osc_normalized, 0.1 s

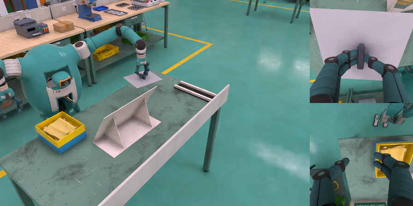R 321 -354 255, 0 0 -100, -17 99 0, 58, tips 0 -38 145, 12 37 147, -12 37 147. L 379 498 190, 1 1 -100, -11 -99 -1, 10, tips 0 12 144, 12 -14 146, -12 -14 146. Base. Camera 1618 -497 1052, -61 55 -57, 67 74 0

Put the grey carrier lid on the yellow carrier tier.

[0.000, 0.000, 0.000, 0.000, 0.000, 0.000, 0.07, 0.000, 0.000, 0.000, 0.000, 0.000, 0.000, 0.000, 0.000, 0.000, -0.069, -0.130, 0.010, 0.004, -0.003, -0.077, 1.00, 0.000, 0.000, 0.000, 0.000, 0.000, 0.000, 0.000, 0.000, 0.000, 0.000, 0.000, 0.000]
